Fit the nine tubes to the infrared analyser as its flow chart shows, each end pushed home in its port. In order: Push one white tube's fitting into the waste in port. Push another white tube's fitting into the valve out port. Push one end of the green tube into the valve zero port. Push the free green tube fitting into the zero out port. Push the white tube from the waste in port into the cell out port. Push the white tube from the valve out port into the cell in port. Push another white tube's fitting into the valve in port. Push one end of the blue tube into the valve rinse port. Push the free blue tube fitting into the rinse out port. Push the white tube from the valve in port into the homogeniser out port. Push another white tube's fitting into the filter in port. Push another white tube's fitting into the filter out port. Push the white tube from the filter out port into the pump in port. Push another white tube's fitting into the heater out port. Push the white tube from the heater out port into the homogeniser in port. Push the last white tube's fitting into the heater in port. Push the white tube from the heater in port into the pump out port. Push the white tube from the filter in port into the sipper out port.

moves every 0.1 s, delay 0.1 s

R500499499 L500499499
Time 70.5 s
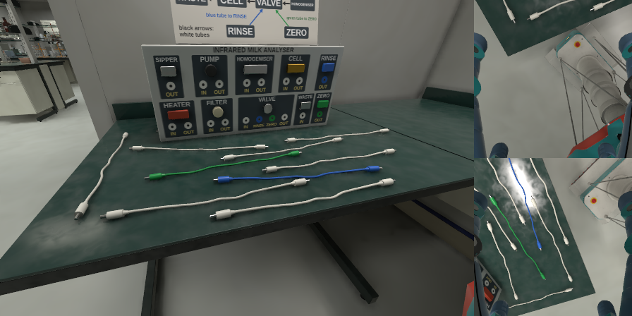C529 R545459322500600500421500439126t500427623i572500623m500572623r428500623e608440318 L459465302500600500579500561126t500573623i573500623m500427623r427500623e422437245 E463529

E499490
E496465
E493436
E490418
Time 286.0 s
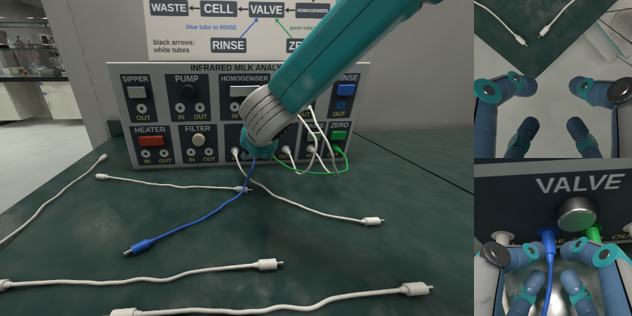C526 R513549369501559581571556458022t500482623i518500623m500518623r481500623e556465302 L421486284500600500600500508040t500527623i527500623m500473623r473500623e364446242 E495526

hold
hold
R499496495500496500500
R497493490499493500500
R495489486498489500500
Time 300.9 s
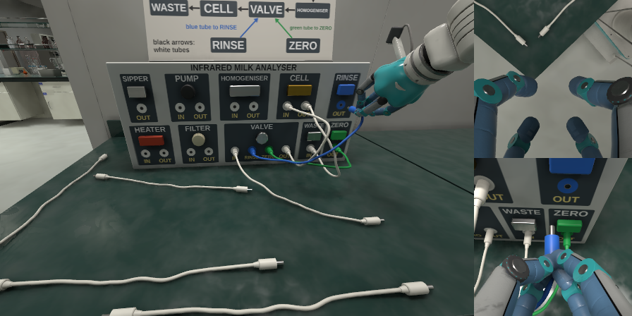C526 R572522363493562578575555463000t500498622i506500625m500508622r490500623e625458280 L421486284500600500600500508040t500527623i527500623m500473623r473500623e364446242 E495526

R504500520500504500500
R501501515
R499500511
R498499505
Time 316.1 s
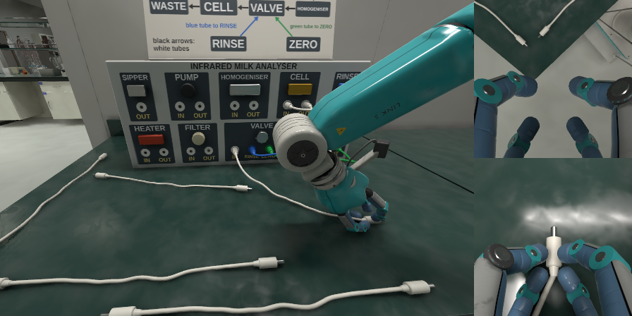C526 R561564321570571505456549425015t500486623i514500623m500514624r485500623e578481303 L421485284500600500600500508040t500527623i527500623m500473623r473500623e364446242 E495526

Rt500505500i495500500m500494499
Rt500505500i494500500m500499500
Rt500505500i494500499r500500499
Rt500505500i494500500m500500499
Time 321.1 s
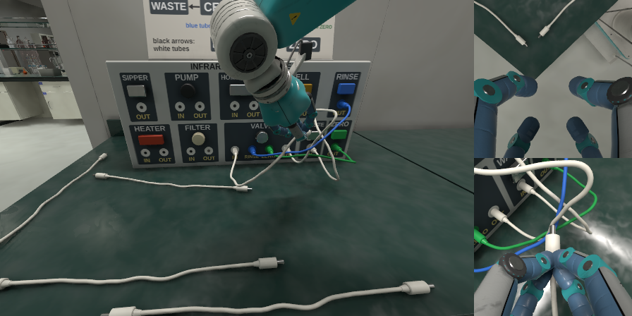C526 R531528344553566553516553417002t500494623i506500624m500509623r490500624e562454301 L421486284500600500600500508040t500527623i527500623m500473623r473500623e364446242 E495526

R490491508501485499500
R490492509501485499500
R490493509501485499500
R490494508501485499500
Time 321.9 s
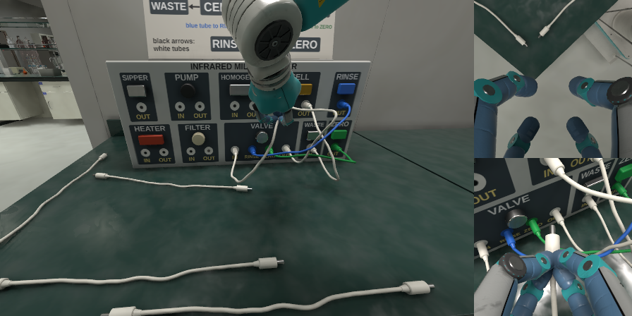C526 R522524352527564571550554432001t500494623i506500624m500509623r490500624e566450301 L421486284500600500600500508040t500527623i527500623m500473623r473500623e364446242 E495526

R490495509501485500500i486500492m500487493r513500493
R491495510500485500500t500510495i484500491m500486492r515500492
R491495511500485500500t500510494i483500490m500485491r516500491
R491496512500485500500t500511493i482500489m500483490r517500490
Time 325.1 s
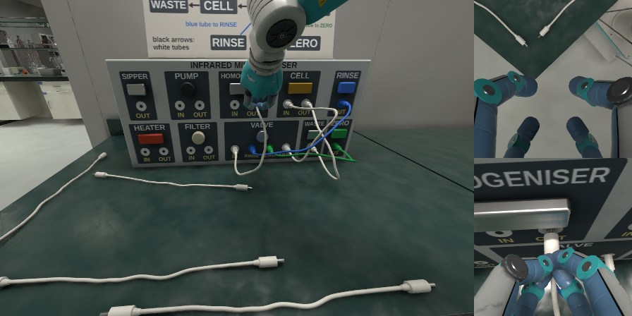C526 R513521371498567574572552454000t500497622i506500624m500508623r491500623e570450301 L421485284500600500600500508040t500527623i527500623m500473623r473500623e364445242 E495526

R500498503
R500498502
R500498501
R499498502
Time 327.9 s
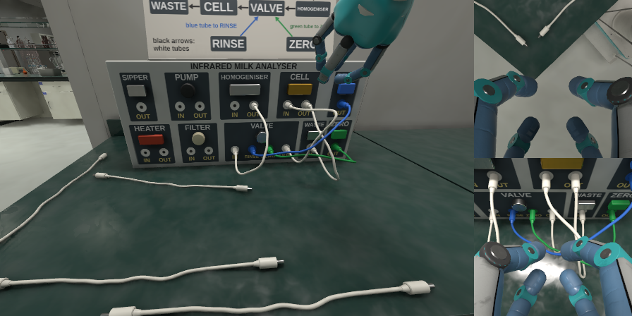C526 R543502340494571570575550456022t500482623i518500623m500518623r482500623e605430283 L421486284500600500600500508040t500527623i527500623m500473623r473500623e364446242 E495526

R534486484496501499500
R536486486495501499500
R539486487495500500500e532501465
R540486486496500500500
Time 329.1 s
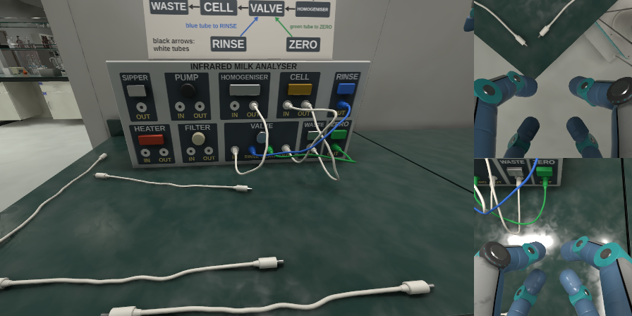C526 R585489327495582557576541449022t500482623i518500623m500518623r482500623e638438246 L421485284500600500600500508040t500527623i527500623m500473623r473500623e364446242 E495526

hold
R500498499
hold
R500502500e501508502 L500503499e499511504
R499510500e503522504 L500511500e498525507
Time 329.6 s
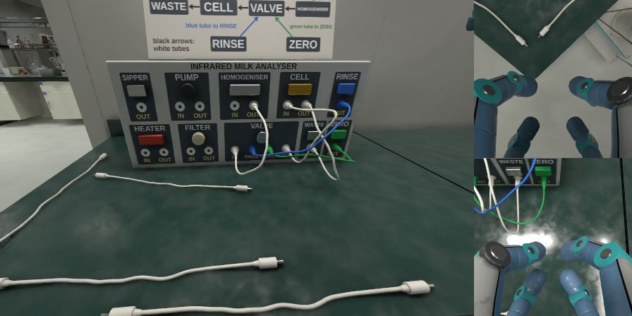C526 R585489327495582558576541449022t500482623i518500623m500518623r482500623e639438245 L421485284500600500600500508040t500527623i527500623m500473623r473500623e364446242 E495526

R500519500e504532504 L500519500e499533509
R501524500e504534504 L500523500e498536509
R500522499e503530504 L500522499e499533507
R499520499e502527503 L500520499e499529506
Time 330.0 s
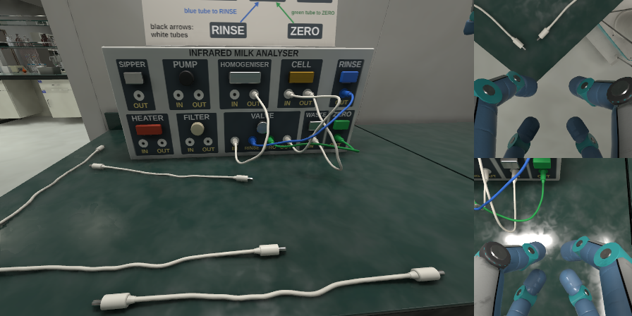C526 R585490327495582557576540449022t500482623i518500623m500518623r482500623e641444247 L421487284500600500600500508040t500527623i527500623m500473623r473500623e363453246 E495526

R500517499500500500500e502526503 L500517499e500527506
R501515499e502524502 L500515500e500525506
R500514499e501522502 L500515500e500524506
R499514499e501523502 L500515499e500526506
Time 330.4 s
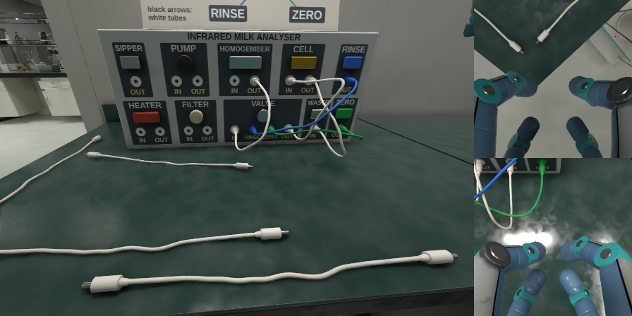C526 R585490327495582557576540449022t500482623i518500623m500518623r482500623e641447248 L421487284500600500600500508040t500527623i527500623m500473623r473500623e362457248 E495526

R500512499e501525502 L500512499e501527508
Re502520502 L500505499e502521508
hold
hold
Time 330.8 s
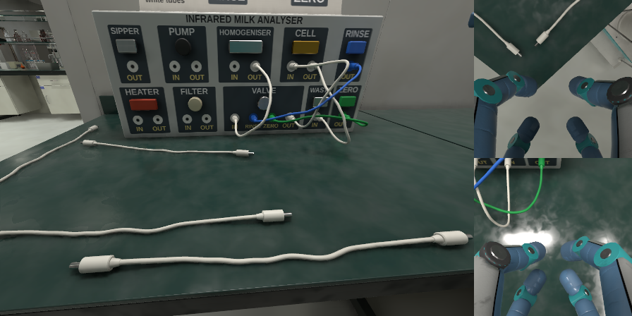C526 R585488327495582557576540449022t500482623i518500623m500518623r482500623e642448249 L421485284500600500600500508040t500527623i527500623m500473623r473500623e363459251 E495526

hold
hold
hold
R500499499 E512496
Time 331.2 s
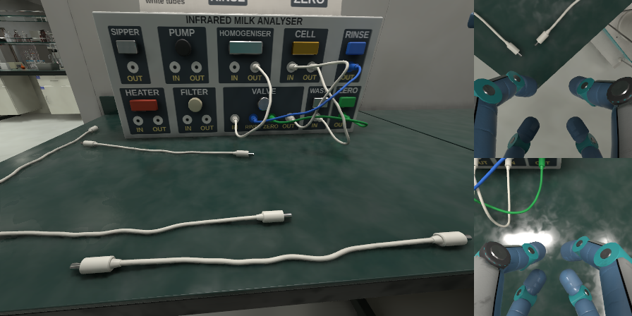C526 R585488327495582557576540449022t500482623i518500623m500518623r482500623e642449249 L421485284500600500600500508040t500527623i527500623m500473623r473500623e363459251 E495526

E538488
E567480
E583476
E577477
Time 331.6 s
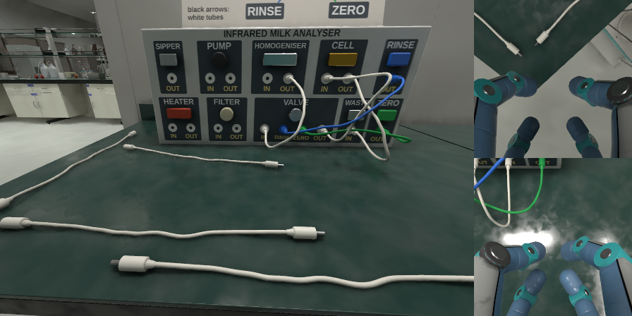C522 R606490305509582557562540433022t500482623i518500623m500518623r482500623e643450216 L436487300500600500599500485040t500527623i527500623m500473623r473500623e372461281 E509522

E552485
hold
hold
hold
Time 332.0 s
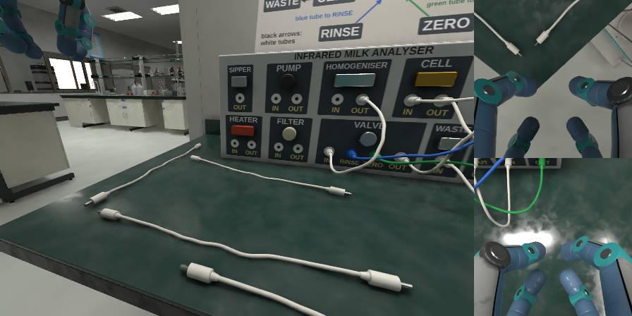C519 R618491285518582554549540423022t500482623i518500623m500518623r482500623e639451191 L450488310500600500595500468040t500527623i527500623m500473623r473500623e383462303 E519519

hold
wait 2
L500501504501497499500
L499503509503494498500t500496500i497500500m500503500r503500500e494498494
L499506516504491496500t500495500i496500500m500504500r504500500e491494490
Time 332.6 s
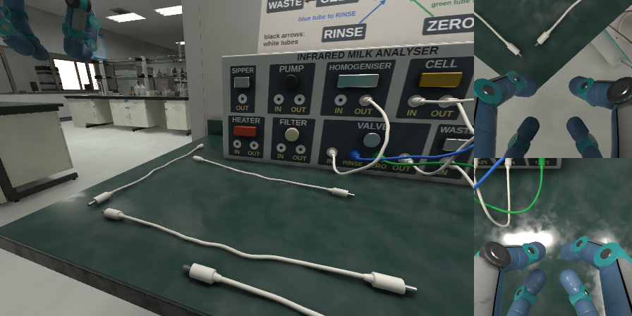C519 R618491284519582554549540423022t500482623i518500623m500518623r482500623e639452190 L450488312501600501596499471040t500527623i526500623m500474623r474500623e383461303 E519519

L500507521505488495500t500495500i496500500m500504500r504500500e491494490
L501509525506487495500t500495500i496500500m500504500r504500500
L501511526506486495500t500495500i496500500m500504500r504500500
L501511527506486495500i496500500m500504500r504500500
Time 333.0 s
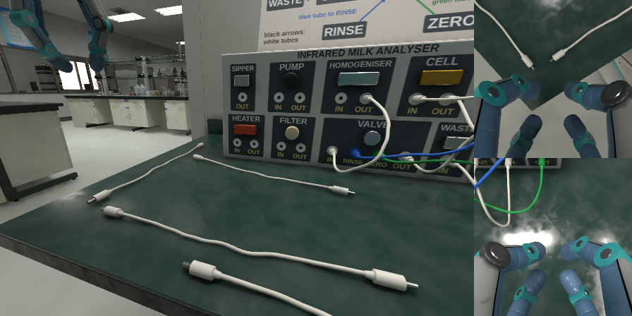C519 R618490284519582554549540423022t500482623i518500623m500518623r482500623e639451190 L451491321506599508599495485030t500521623i523500623m500477623r477500623e380460300 E519519

L501511527507487495500t500497498i495500498m500505498r505500498
L503510527507487495500t500488494i483500492m500517492r517500492
L504510528506487495500t500498499i497500499m500503499r503500499
L504510529506487494500t500493497i490500495m500510495r510500495
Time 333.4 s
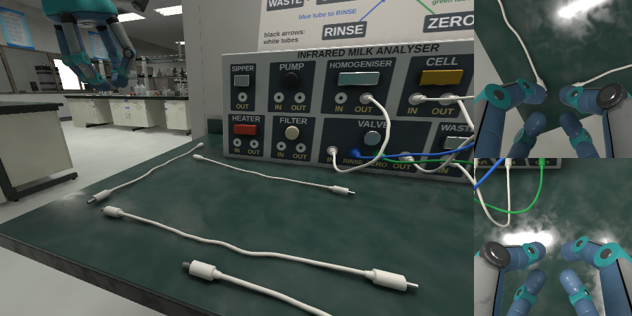C519 R618490284519582554549540423022t500482623i518500623m500518623r482500623e639451190 L452497335511597520599487508010t500512620i512500619m500488619r488500619e380464301 E519519

L503510529506487494500t500507503i507500504m500493504r493500504
L503510529506487495500t500506503
L503511530506486495500
L503512531507486495500
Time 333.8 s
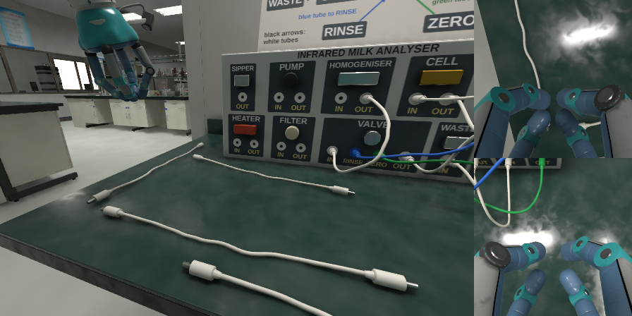C519 R618490284519582554549540423022t500482623i518500623m500518623r482500623e639451190 L453502347514594530595479524016t500515622i514500621m500486621r486500621e381467302 E519519

L502512531507488495500
L503512531507493496500
L504512533507497497500
L504513535507499497500
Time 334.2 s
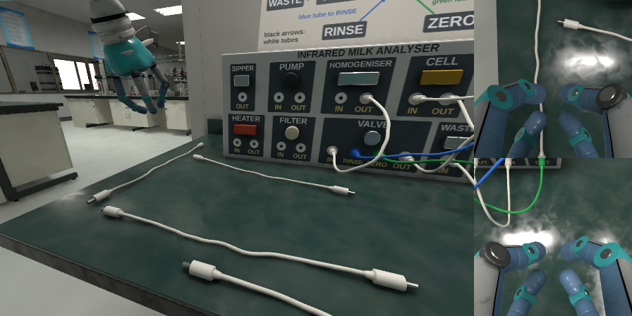C519 R618490284519582554549540423022t500482623i518500623m500518623r482500623e639451190 L455508361515590541588469537022t500518623i517500623m500483623r483500623e384472305 E519519

L504513536507501497500
L506513537508501498500
L508512537508501498500
L508513537508501497500
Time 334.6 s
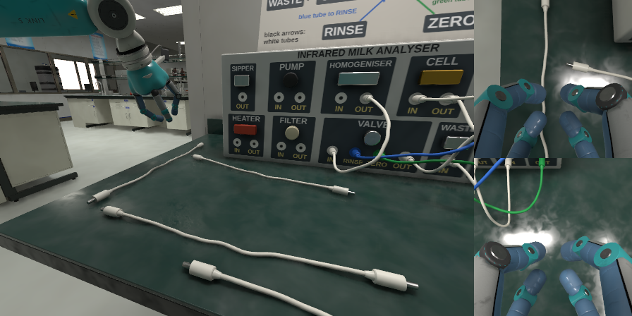C519 R618490284519582554549540423022t500482623i518500623m500518623r482500623e639451190 L458515380518584551586461532022t500518623i517500623m500483623r483500623e391480310 E519519

L507514537508501497500
L507515537508501497500
L508515536508500497500
L509517535507499498500
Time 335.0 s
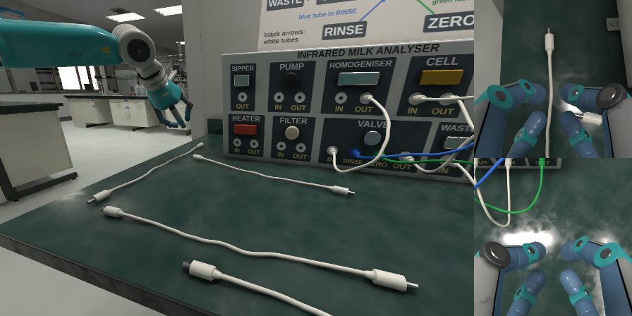C519 R618490284519582554549540423022t500482623i518500623m500518623r482500623e639451190 L461521395522578559585455527022t500518623i517500623m500483623r483500623e397485313 E519519

L510518533505499498500
L509517529504498499500
L508514524503497499500
L505511518502497499500
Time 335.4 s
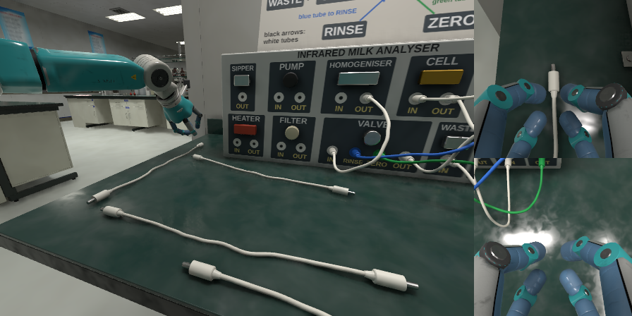C519 R618490284519582554549540423022t500482623i518500623m500518623r482500623e639451190 L465530410523572565583451525022t500518623i517500623m500483623r483500623e409491317 E519519

L503508512502498500500
L501503506
L500499501501499500500
hold
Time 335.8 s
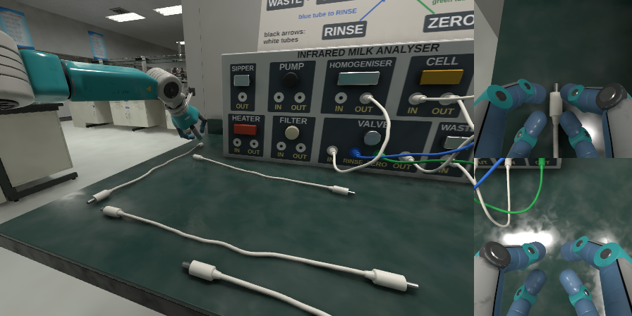C519 R618490284519582554549540423022t500482623i518500623m500518623r482500623e639451190 L466534416521571567583450526022t500518623i517500623m500483623r483500623e416493319 E519519

hold
hold
L500500499
L500503498500501500500
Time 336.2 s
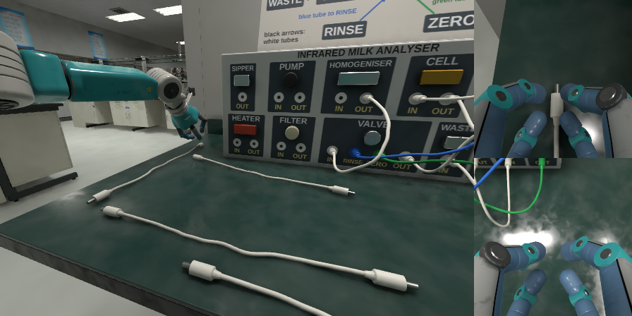C519 R618490284519582554549540423022t500482623i518500623m500518623r482500623e639451190 L466534416521570568582450527022t500518623i517500623m500483623r483500623e416493319 E519519

L500504498
L500503498500501500500
L500503498500501500500
L501504497500502500500
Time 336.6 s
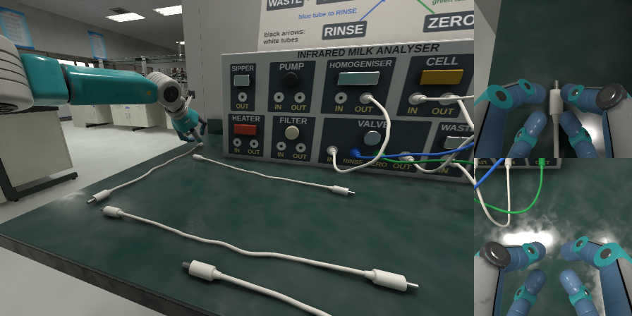C519 R618490284519582554549540423022t500482623i518500623m500518623r482500623e639451190 L466536415522570567583450526022t500518623i517500623m500483623r483500623e416494318 E519519

L500504498
L500503498
L500503498499501499500
L500504498
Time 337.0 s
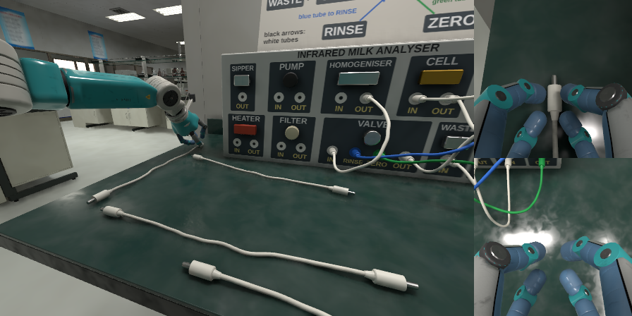C519 R618490284519582554549540423022t500482623i518500623m500518623r482500623e639451190 L467539415523571567583450524022t500518623i517500623m500483623r483500623e416495318 E519519

L500504499500500500500
L500503499
L500502499
L500502500
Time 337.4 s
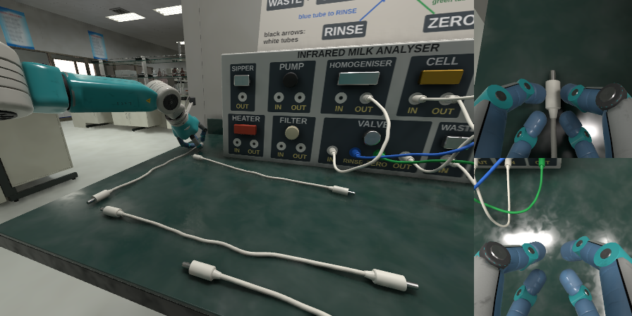C519 R618490284519582554549540423022t500482623i518500623m500518623r482500623e639451190 L467542414524571566583450524022t500518623i517500623m500483623r483500623e416496318 E519519

L500502500
L499501500
L499502499m500499501
L499503499r499500501
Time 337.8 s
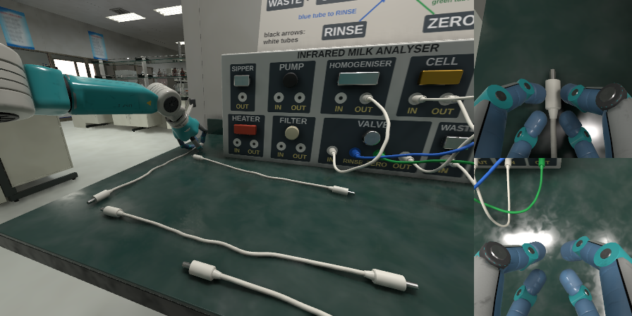C519 R618490284519582554549540423022t500482623i518500623m500518623r482500623e639451190 L467542415524571567583449524021t500518623i517500623m500483622r483500622e417497318 E519519

L500498499
Lm500497501
Lm500497501r497500501
L499499500m500497501r497500501
hold
Lm500497501
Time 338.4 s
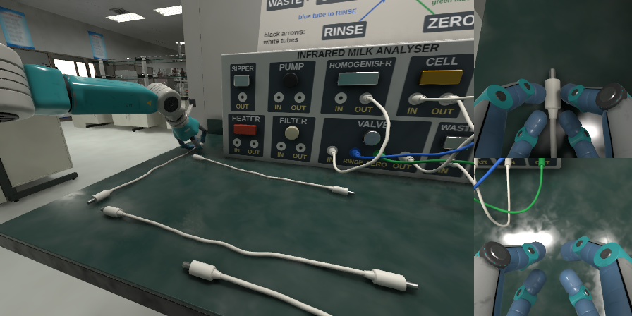C519 R618490284519582554549540423022t500482623i518500623m500518623r482500623e639451190 L467542415524571566583450524021t500518623i517500623m500483623r483500623e417497318 E519519

Lt500495500i496500500m500504500r504500500
hold
Lt500495500i496500500m500504500r504500500
L500498499t500495500i496500500m500504500r504500500
Lt500495500i496500500m500504500r504500500
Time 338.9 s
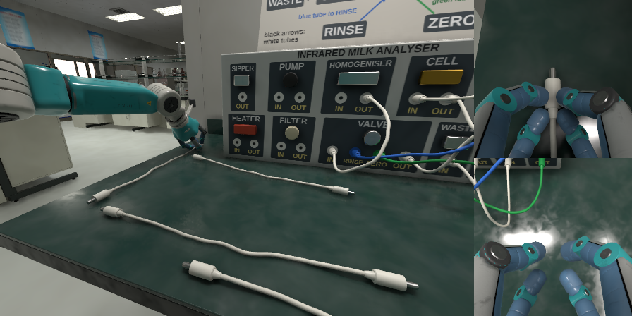C519 R618490284519582554549540423022t500482623i518500623m500518623r482500623e639451190 L467543415524571566583450524011t500512623i513500623m500487623r487500623e417497318 E519519

Lt500495500i496500500m500499500r499500500
Lt500495500i495500500m500499500r499500500
Lt500495500i495500500
L499499500t500501500i495500500
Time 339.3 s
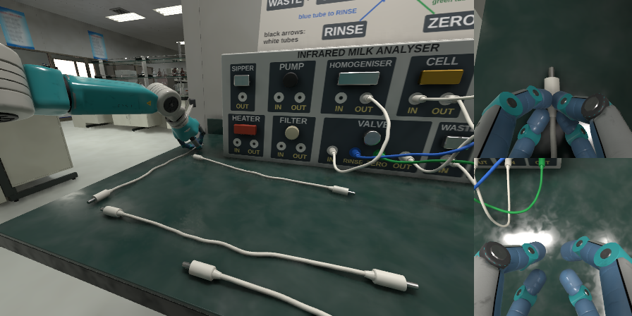C519 R618490284519582554549540423022t500482623i518500623m500518623r482500623e639451190 L467543415524571566583450524007t500507624i509500624m500486624r487500623e416497318 E519519

L499500500i494500500
Li492500501
L500501499t500491496i490500493m500510495r509500495
hold
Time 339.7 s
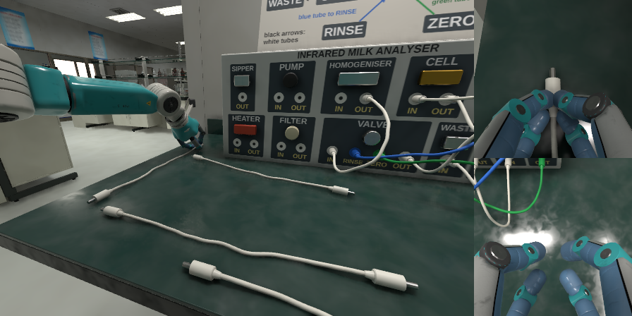C519 R618490284519582554549540423022t500482623i518500623m500518623r482500623e639451190 L467542415524571567583449524009t500509624i507500626m500487623r486500623e417497318 E519519

Li491500492r509500496
Lm500506497
Li491500495
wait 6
L500494499
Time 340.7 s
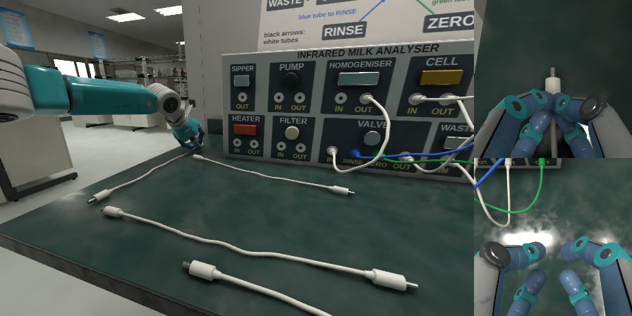C519 R618490284519582554549540423022t500482623i518500623m500518623r482500623e639451190 L467543415524571567583449524003t500506623i507500623m500490622r489500622e416497318 E519519

L500488498
L500479496500501500500i490500494r508500496
L499473493500502500500t500493496i489500493m500508496r509500495
L498470491500503500500t500492495i487500492m500509495r510500494
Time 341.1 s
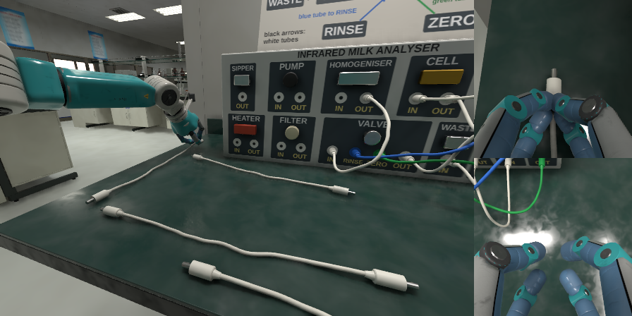C519 R618490284519582554549540423022t500482623i518500623m500518623r482500623e639451190 L466535413524571566583450523002t500505623i507500623m500490622r489500622e413493318 E519519

L499471490500504500500t500491495i486500492m500511494r511500494
L499473488500504500500t500490494i485500491m500512493r512500493
L499475487500504500500t500489494i484500490m500513493r514500493
L499478485500506500500t500489493i483500489m500514492r515500491
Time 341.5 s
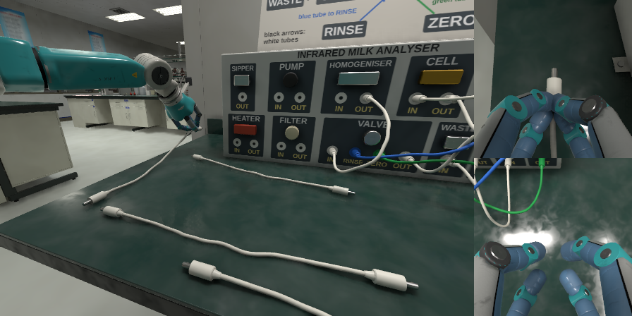C519 R618490284519582554549540423022t500482623i518500623m500518623r482500623e639451190 L466525409528571565585450519002t500505623i506500623m500490622r490500622e408490317 E519519

L501480483500509500500t500488493i482500488m500515491r516500491
L501482480500510500500t500487492i480500487m500516490r517500489
L501483477500511500500t500486491i479500485m500518488r518500488
L501484475500511500500i478500485m500519488r519500488
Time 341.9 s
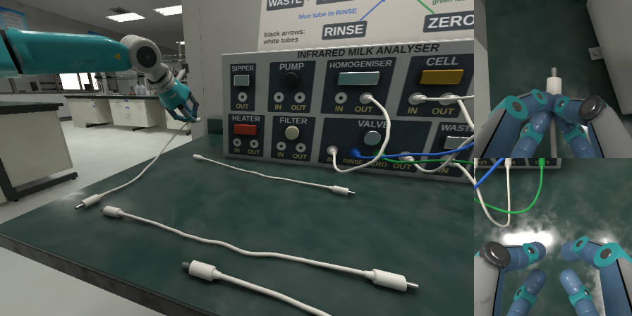C519 R618490284519582554549540423022t500482623i518500623m500518623r482500623e639451190 L467517400537571560587450505001t500505622i506500623m500490622r490500622e399485314 E519519

L502485474500511500500t500485490i477500484m500520487r520500487
L502488473499511500500t500484489i476500482m500521485r521500485
L501491473499511500500i475500481m500522484r523500484
L501494475500512500500t500483488i474500480m500523484r524500483
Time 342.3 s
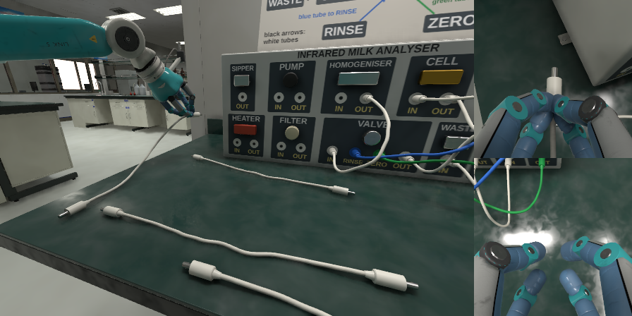C519 R618490284519582554549540423022t500482623i518500623m500518623r482500623e639451190 L468512389545571554586450493000t500504622i506500623m500490622r490500622e393483311 E519519

L502496477500512500500t500482487i473500479m500524482r525500482
L505498477500512500500t500481487i472500478r525500481
L508499476500512500500t500481486i471500476m500526480r526500480
L511499477500512499500t500480485i471500475m500527479r527500479
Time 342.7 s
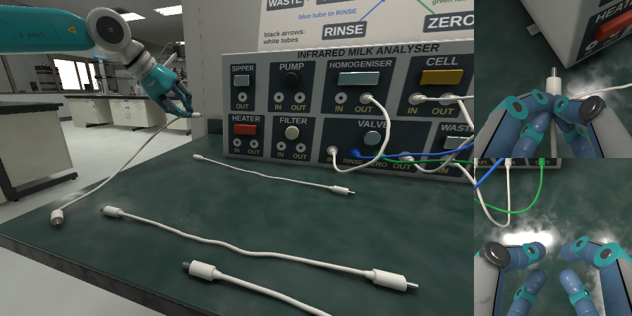C519 R618490284519582554549540423022t500482623i518500623m500518623r482500623e639451190 L470512377555571544583450475000t500504622i506500623m500491622r490500622e386482307 E519519

L513499477500511499500i470500474m500528478r528500478
L514499477499511500500
L516499478499512500500
L519501478500512500500t500480485
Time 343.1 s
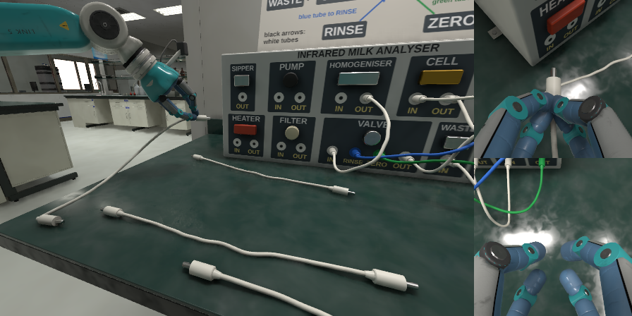C519 R618490284519582554549540423022t500482623i518500623m500518623r482500623e639451190 L476512369562571534578450463000t500504622i506500623m500491622r490500622e386483306 E519519

L519502479500511500500
L518502481500511500500
L516501484500510500500
L512500488500507500500
